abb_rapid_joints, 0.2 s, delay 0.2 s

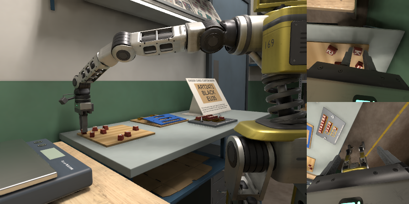R joints 107 35 -72 103 -69 113 -106, 382 -129 374, 0 0 -100, 0 -100 0, 110. L joints 32 87 -71 42 -61 63 74, 215 740 32, -1 0 -100, 80 60 0, 32. Torso joints 481. Base. Camera -623 392 227, 99 4 -9, 4 -100 -2
T_ROB_R: MoveAbsJ [107.0,34.9,-72.5,102.5,-69.0,112.6,-105.9], vmax, fine, tool0;
T_ROB_R: g_MoveTo 110.0;
T_ROB_L: MoveAbsJ [32.0,87.3,-71.0,41.7,-60.9,63.4,73.7], vmax, fine, tool0;
T_ROB_L: g_MoveTo 31.9;
Set_torso [481.3];
Set_base [0.0,0.0,0.0];

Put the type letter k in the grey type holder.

T_ROB_L: MoveAbsJ [31.9,87.2,-70.9,41.2,-60.2,63.6,73.0], vmax, fine, tool0;
T_ROB_L: g_MoveTo 9.9;
Set_base [-0.3,0.0,0.0];
